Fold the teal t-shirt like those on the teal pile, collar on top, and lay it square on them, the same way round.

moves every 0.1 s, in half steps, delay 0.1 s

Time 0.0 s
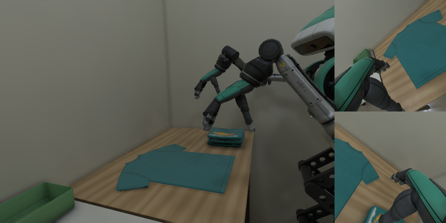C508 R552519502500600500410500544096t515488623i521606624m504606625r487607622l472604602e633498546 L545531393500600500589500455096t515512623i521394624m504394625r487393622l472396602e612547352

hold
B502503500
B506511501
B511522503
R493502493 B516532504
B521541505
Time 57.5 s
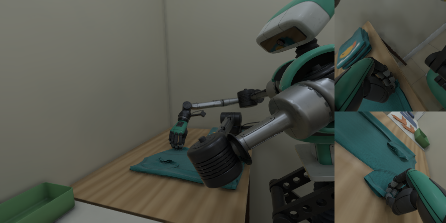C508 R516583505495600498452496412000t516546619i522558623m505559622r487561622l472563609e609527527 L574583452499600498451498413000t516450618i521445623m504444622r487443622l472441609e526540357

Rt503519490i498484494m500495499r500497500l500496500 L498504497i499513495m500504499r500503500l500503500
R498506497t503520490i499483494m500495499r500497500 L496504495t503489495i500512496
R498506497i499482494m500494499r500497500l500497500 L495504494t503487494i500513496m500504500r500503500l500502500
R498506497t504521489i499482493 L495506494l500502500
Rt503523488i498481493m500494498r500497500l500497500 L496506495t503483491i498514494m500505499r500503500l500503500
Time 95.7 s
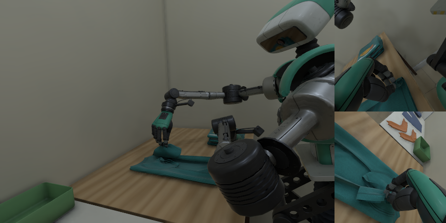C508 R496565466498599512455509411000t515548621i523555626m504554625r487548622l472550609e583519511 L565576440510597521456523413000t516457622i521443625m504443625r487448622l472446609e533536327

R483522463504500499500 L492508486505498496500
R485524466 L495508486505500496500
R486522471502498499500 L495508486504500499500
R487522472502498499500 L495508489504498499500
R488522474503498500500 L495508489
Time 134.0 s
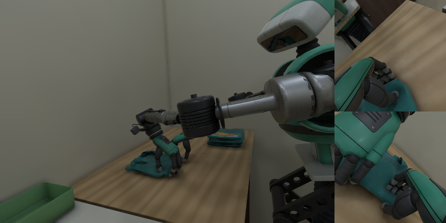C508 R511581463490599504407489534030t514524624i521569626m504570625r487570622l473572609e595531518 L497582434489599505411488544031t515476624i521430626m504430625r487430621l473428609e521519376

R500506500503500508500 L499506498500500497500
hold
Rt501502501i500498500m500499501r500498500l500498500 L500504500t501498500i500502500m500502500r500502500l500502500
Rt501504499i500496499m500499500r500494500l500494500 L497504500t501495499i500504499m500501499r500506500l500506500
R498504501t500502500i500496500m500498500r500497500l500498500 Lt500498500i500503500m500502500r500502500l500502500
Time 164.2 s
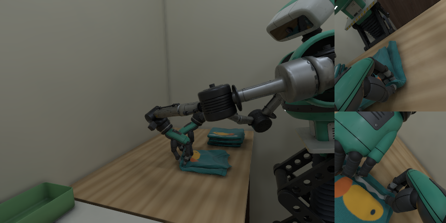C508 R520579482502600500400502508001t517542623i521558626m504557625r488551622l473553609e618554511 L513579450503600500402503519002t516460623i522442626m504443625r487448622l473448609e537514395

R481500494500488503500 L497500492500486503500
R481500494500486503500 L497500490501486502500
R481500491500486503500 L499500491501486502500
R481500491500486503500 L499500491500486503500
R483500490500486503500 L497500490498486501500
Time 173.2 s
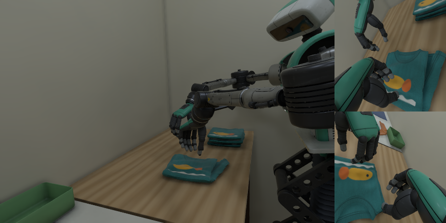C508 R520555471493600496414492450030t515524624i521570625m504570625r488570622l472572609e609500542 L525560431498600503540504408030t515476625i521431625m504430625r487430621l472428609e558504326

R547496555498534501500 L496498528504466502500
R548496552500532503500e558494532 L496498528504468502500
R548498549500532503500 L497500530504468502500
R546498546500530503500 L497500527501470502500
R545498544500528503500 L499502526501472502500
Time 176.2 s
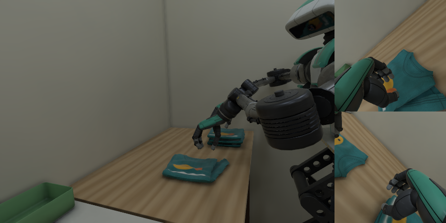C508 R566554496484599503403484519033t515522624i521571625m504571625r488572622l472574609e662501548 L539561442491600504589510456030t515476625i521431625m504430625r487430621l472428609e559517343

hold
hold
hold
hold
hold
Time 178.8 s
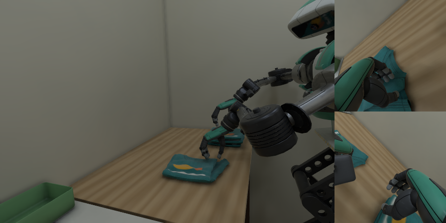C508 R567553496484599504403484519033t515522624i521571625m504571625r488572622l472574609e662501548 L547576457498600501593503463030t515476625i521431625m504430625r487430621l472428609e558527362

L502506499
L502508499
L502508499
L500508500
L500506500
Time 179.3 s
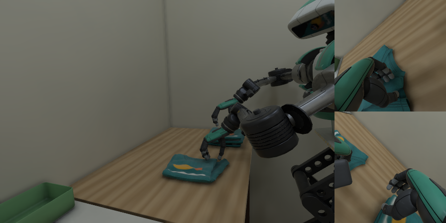C508 R567553496484599504403484519033t515522624i521571625m504571625r488572622l472574609e662501548 L547579457498600501593503463030t515476625i521431625m504430625r487430621l472428609e558528362

L502506499
L502506499
L500506500
L500506500
L500506500
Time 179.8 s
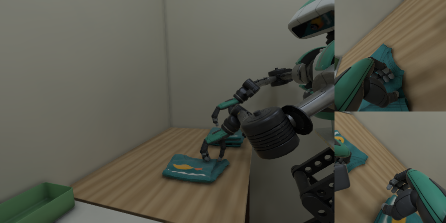C508 R567553496484599504403484519033t515522624i521571625m504571625r488572622l472574609e662501548 L547580457498600501593503463030t515476625i521431625m504430625r487430621l472428609e559529362

L500504500
L500504500
hold
L500502500
hold
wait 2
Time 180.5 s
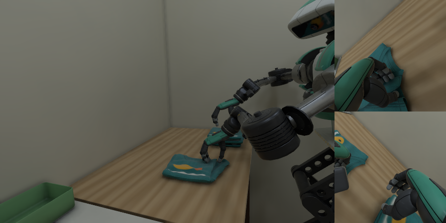C508 R567553496484599504403484519033t515522624i521571625m504571625r488572622l472574609e662501548 L547581457497600501593503463030t515476625i521431625m504431625r487430621l472428609e559529362

L500500500497500492500
L498502501494500485500t500498500i500502500m500502500r500502500l500502500
L497502502496500488500t500494499m500501500r500506500l500506500
Lt501488498i500505499m500502500
L498502501499500498500t501483495i500508498m500503499r500505500
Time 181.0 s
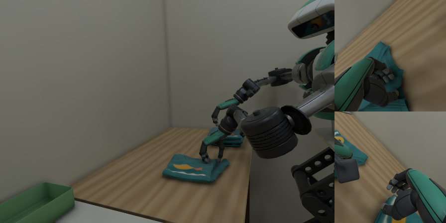C508 R567553496484599504403484519033t515522624i521571625m504571625r488572622l472574609e662501548 L547581457505600498593495463023t515471624i521433625m504432625r487434621l472433609e558528363

L497502500t501486496m500504499l501502500
L497502500t499504502i500502501m500503501
L498502501t499507504i500500502r500502500l500502500
L497500502i500500501m500502501
Lt500500501i500503501m500504501r500504500l500504500
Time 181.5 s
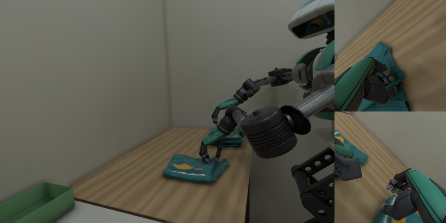C508 R567553496484599504403483519033t515522624i521571625m504571625r488572622l472574609e662501548 L546581457505600498593495463014t515467624i521439625m504437625r487438621l472436609e558528363

L496502501i500502500
Lt500496500i500504500m500504500r500504500l500504500
L498502501t500498500i500501500m500501500r500504500l500504500
L498502501t501491497i500505499m500502499r500505500l500505500
L497502502t502483494i500509497m500504499r500505500l500505500
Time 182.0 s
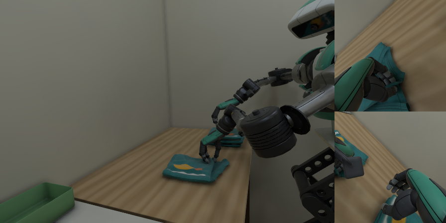C508 R567553496484599504403484519033t515522624i521571625m504571625r488572622l472574609e662501548 L545581458505600498593495463006t515463624i521444625m504441625r487444622l472442610e558528364

Lt502480492i499510496m500505498
hold
Li499510496
hold
L499500498r500501500
L499496498
L500492500
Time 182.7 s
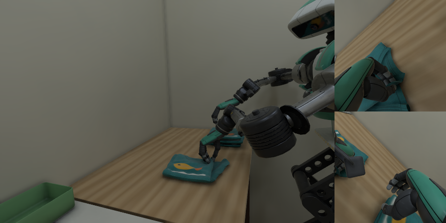C508 R567553496484599504403484519033t515522624i521571625m504571625r488572622l472574609e662501548 L545581458505600498593495463001t515460623i521444625m504443624r487447622l472445609e558528364

L498488501
L497484500e493488500
L496482498
L494478499
L493476500
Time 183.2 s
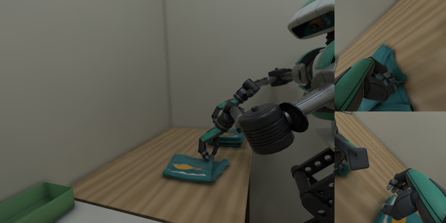C508 R567553496484599504403484519033t515522624i521571625m504571625r488572622l472574609e662501548 L544577458505600498593495464001t515460623i521444625m504443624r487447622l472445609e557526364

L492478499
L496486498
hold
hold
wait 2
L496494498
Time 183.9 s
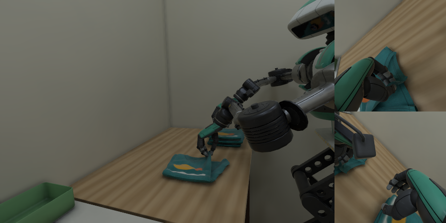C508 R567553496484599504403484519033t515522624i521571625m504571625r488572622l472574609e662501548 L543574457505600498593495463001t515460623i521444625m504443624r487447622l472445609e556525363

L493490497499498498500
L490486497499498496500
L489484495499500496500
R500502493500502500500 L488482494499500496500
R499504486500504500500 L488482494498498497500
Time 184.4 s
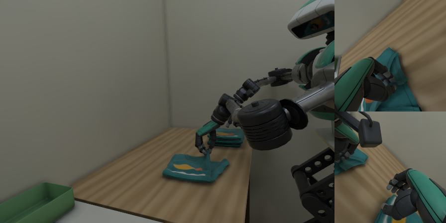C508 R567553495484599504403484520033t515522624i521571625m504571625r488572622l472574609e661501548 L541570456508600497593491464001t515460623i521444625m504443624r487447622l472445609e556523363

R500506483499504498500 L486482495496498495500
R500508480499504498500 L485480493498498494500
R499508478499506498500 L483478493498498494500
R500508476500506497500 L481480491498498494500
R498508474500506497500 L480480492498498494500
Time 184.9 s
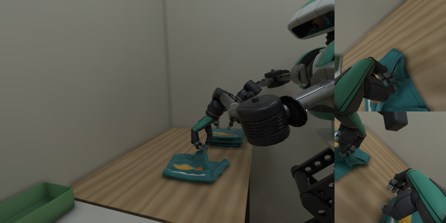C508 R567555490486599504404485524033t515522624i521571625m504571625r488572622l472574609e654503547 L536565454513599495593486466001t515460623i521444625m504443624r487447622l472445609e555521362

R498510474499508498500 L479482491499498496500
R499510471499508498500 L477484489498498497500
R498510470500508497500 L477486489498500497500
R496510468500508497500 L476486488499500496500
R495510466499508498500 L476488488499498496500
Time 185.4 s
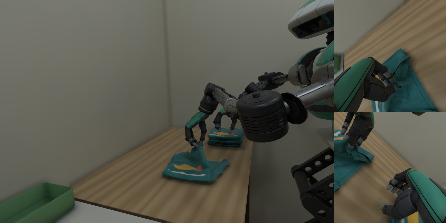C508 R566558482488599504406487532033t515522624i521571625m504571625r488572622l472574609e644507543 L530561452517598494593482468001t515460623i521444625m504443624r487447622l472445609e554518361

R494510465499508498500e453506480 L476488488499498496500e496486495
R493510466500508497500 L477490489
R493508466499508496500 L477492489498500497500
R494510465498508497500 L480494490498500497500
R491510464498508497500 L481494491
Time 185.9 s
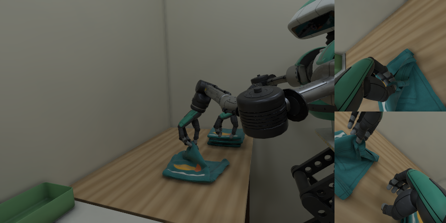C508 R565561473491600504408490539033t515522624i521571625m504571625r488572622l472574609e631510537 L524559449521598493592478469001t515460623i521444625m504443624r487447622l472445609e554516360

R490510465499508496500 L483494490500498497500
R490510465499508496500 L484494492
R490512465499508498500 L488496494499500498500
R491512467499508498500 L492498496
R490514470498508497500t500501500i500501500e469508471 L499500498
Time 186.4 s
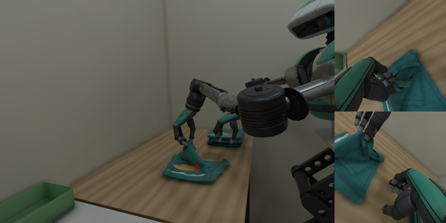C508 R562565463494600503412494546033t515522624i521571625m504571625r488572622l472574609e621514529 L520558447523597492592476469001t515460623i521444625m504443624r487447622l472445609e553515360

R490514473498508497500i500500501
R491516474499508498500
R492516476499506498500
R495516479498506497500i500500499
R494516482498506497500t500499500
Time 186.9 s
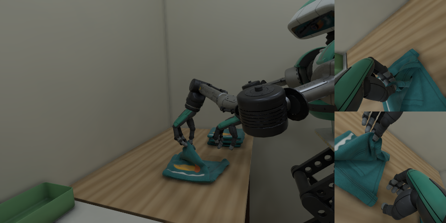C508 R560569456497600502415497552032t515523624i521571626m504571625r488572622l472574609e615517522 L521558447523597492592476469001t515460623i521444625m504443624r487447622l472445609e553515360

R494516482499504498500
R495516484499504498500
R495516486498504497500
R496514488498504497500
R496512491499504498500
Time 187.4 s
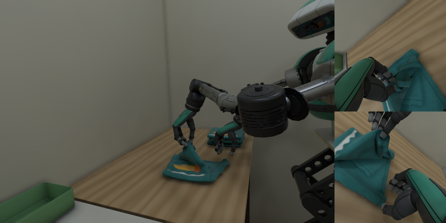C508 R558573452500600500417500556033t515522624i521571625m504571625r488572622l472574609e612520517 L521558447523597492592476469001t515460623i521444625m504443624r487447622l472445609e553515360

R498506494
hold
hold
R499508498
R498516497
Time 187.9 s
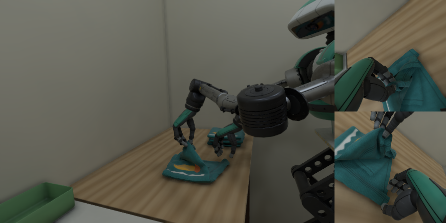C508 R558575451500600500418500557033t515522624i521571625m504571625r488572622l472574609e612521516 L521558447523597492592476469001t515460623i521444625m504443624r487447622l472445609e553515360

R498520497
R499520498
R499516498
R499512498e499498498
R500510500
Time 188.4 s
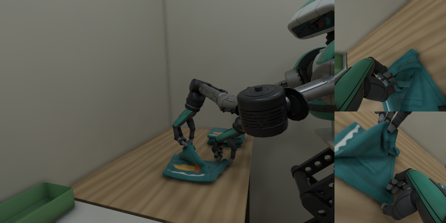C508 R557580451500600500417500556033t515522624i521571625m504571625r488572622l472574609e612523515 L521558447523597492592476469001t515460623i521444625m504443624r487447622l472445609e553515360

hold
R501502502
Rt500502500i500499500m500497500r500497500l500497500
Ri500500501m500499500
Rt501508499i500497500m500498500
Rt500502500i500497500
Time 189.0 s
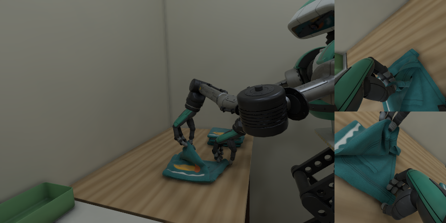C508 R557581451500600500417500557031t515524624i521571625m504569625r488569622l472571609e612523515 L521558447523597492592476469001t515460623i521444625m504443624r487447622l472445609e553515360

Rt500505499m500498499
Rt500498501m500499500
Rt500500501i500498500m500498500r500497500l500497500
Rt500500501i500499500m500500501r500494500l500494500
R500500500t500508498i500496499m500498499r500494500
Rt500502499i500501500m501500500r500498500l501499500
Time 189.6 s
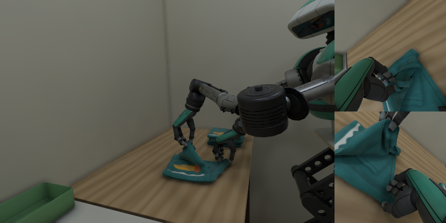C508 R557581451500600500418500557024t515527625i521567625m504567625r488565622l472567610e612523515 L521558447523597492592476469001t515460623i521444625m504443624r487447622l472445609e553515360

Rt500505499i500498500m500498500r500498500l501498500
Rt501507499i500496500m500498500
Rt501514496i500492498m500496499
Rt501513496i500493498m500496499r500498500l500498500
R498498501t501510497i500494499m500496499r500497500l500498500
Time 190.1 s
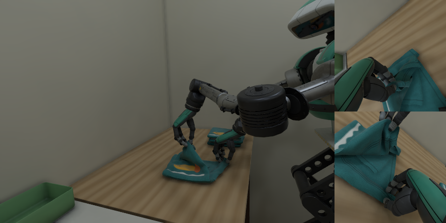C508 R557581451500600500418500557007t516540621i521560624m504564624r488562622l473564610e612523515 L521558447523597492592476469001t515460623i521444625m504443624r487447622l472445609e553515360

Rl500498500
Ri500497499m500497499r500498500l500498500
Rt500505499i500496499m500497500r500498500l500497500
R500500500i500495499r500498500
Rr500498500
R500500500t500506498i499494498m500497500r500498500l500498500
Ri499493498r500498500l500498500
